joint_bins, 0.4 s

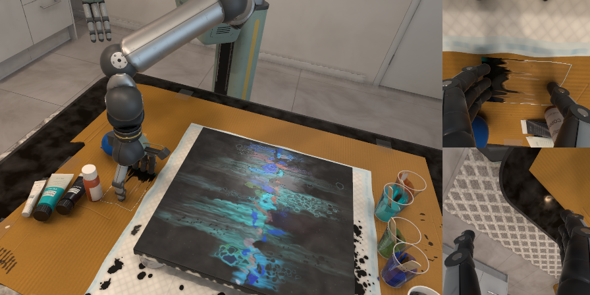R joints 129 -4 -104 78 -83 41 80, 477 67 197, 1 0 -100, 0 100 0, 126, tips 0 -75 145, 23 74 147, 0 74 147, -23 74 147. L joints -52 129 20 69 -62 36 -35, 523 582 17, -1 -1 -100, 73 68 -1, 87, tips 0 57 145, 23 -47 146, 0 -47 146, -23 -48 146. Torso joints 464. Camera 650 1147 641, -42 -62 -66, -88 47 10

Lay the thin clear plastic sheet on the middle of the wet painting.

128 128 128 128 128 128 128 255 128 128 128 128 128 128 128 128 128 128 128 128 129 128 128 128 128 128 128 63 128 113 125 128 139 127 128 139 127 128 139 127 128
